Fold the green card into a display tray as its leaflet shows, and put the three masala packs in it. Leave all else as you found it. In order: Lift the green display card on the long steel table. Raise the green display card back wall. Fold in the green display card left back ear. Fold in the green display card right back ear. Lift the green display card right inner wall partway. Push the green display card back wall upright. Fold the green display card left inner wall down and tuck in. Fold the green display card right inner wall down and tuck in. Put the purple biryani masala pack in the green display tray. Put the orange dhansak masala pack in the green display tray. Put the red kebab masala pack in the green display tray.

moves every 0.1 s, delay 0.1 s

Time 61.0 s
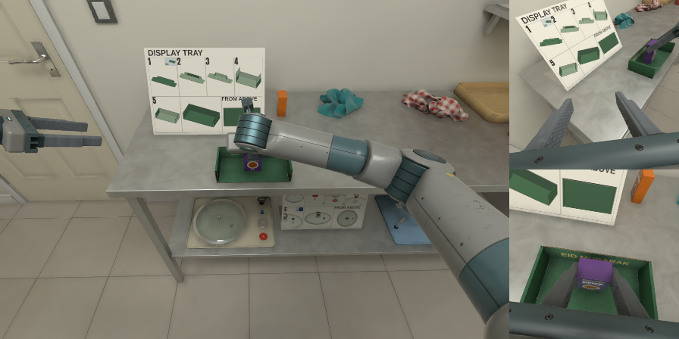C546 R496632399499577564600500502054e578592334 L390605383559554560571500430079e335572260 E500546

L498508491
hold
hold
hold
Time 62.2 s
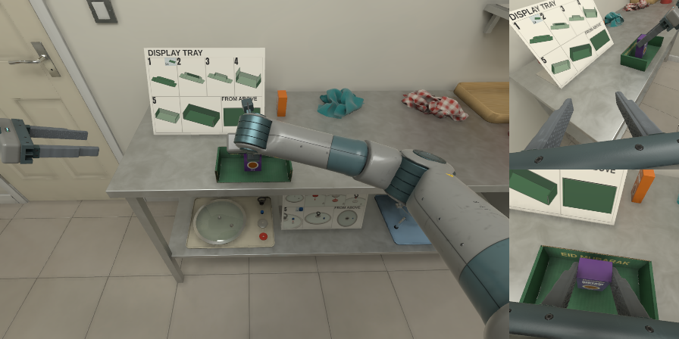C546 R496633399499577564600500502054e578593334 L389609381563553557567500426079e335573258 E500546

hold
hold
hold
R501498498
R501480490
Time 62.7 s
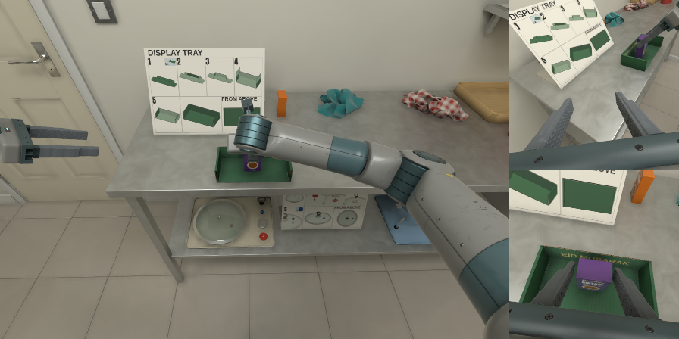C546 R496633399499576565600500502070e578593334 L389609381563553557567500426079e335573258 E500546

R502458482500500500496e504469510
R516448487500496500500e522457509
R534452501499492500496e543457502
R553463516499488500500
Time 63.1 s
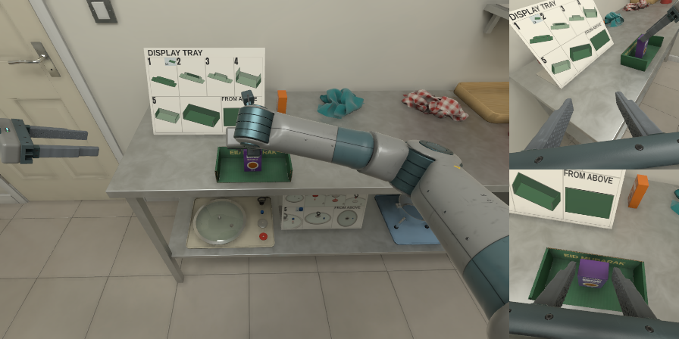C546 R498621395498576565600500504062e585583336 L389609381563553557567500426079e335573258 E500546

R564471525499485501496
R570477529500484501500 L502498499
R571481530500484500500
R570483530500485500500
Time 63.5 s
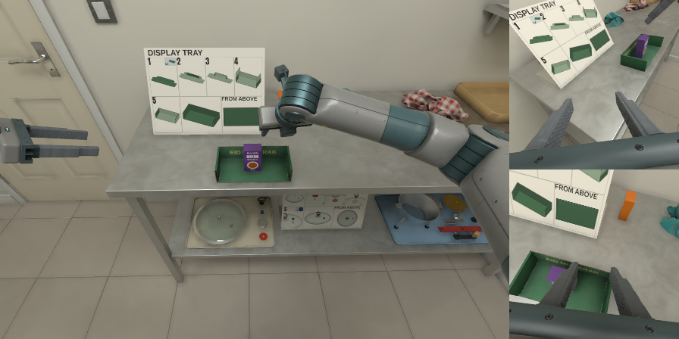C546 R515613402489577563598500518058e602577331 L389609381563553557567500426079e334573258 E500546

R569485530500485500500
R566488528501485501500
R562490527501485501503
R556492524501487501500e527490481
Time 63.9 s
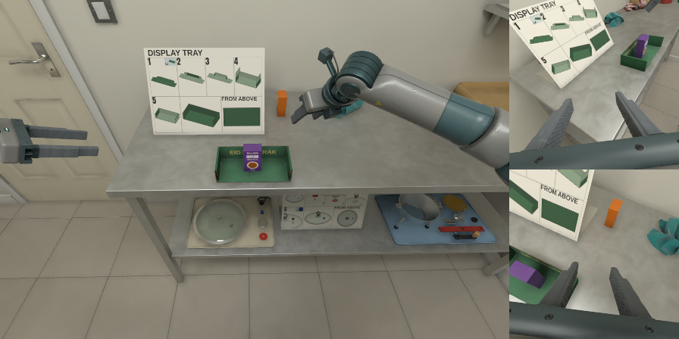C546 R537608412478577560594500534058e619572322 L389609381563553557567500426079e334573258 E500546

R549493521501490500495
R535494514501494500500
hold
R508497502
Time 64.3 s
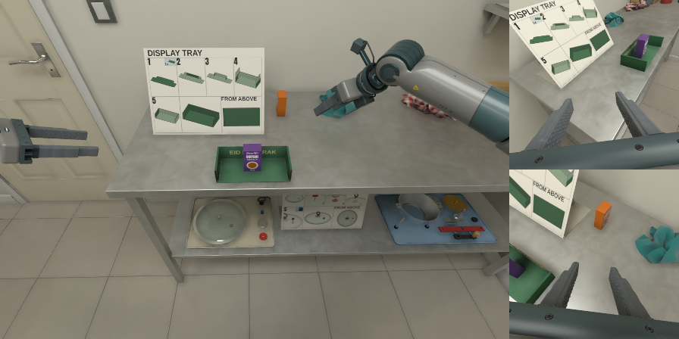C546 R553606419470577557589500546056e627570316 L388609381563553557567500426079e334573258 E500546

hold
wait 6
R501500499
R502500499
hold
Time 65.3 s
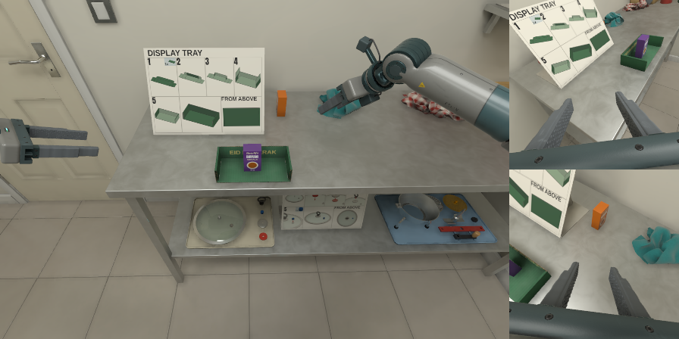C546 R555606420470576557588500547056e628569316 L389609381563553557567500426079e334573258 E500546

hold
hold
hold
B502503498
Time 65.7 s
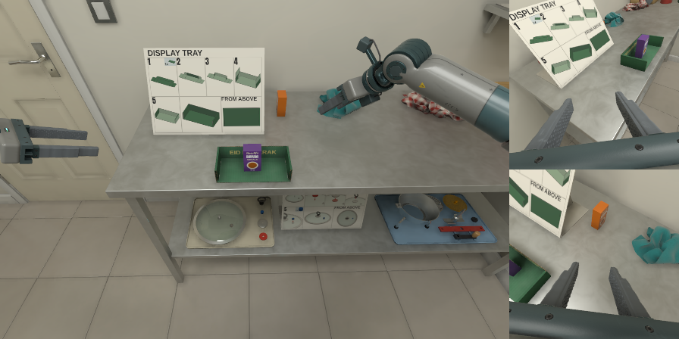C546 R555606420470576557588500547056e628569316 L389609381563553557567500426079e334573258 E500546

B506511494
R500500500 B510520489
B515528485
B519535480
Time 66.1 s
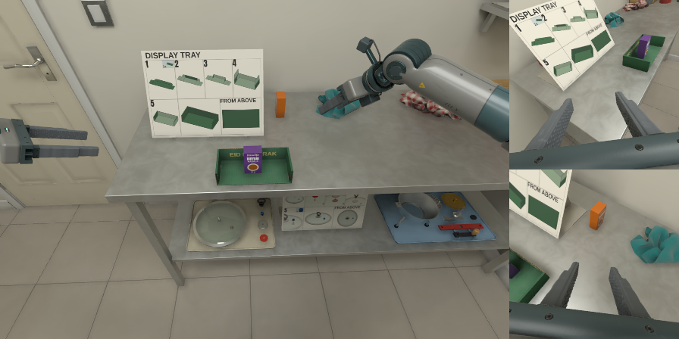C546 R555606420470576557588500547056e628569316 L388608381562553557567500426079e334573257 E500546

B523542476
B526548473
B529553470
B531556468
